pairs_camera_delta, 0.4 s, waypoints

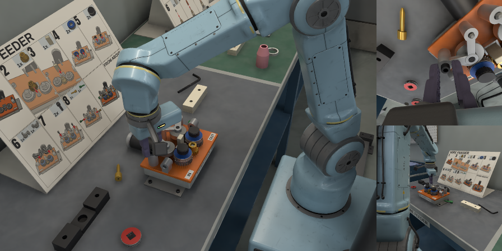R -85 52 873, 3 75 66, 81 -40 42, 18. Camera 698, -3 -75 -66

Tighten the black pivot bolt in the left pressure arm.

position x=+5 y=+3 z=-2 rotation rx=-1.2 ry=-35.8 rz=-31.6
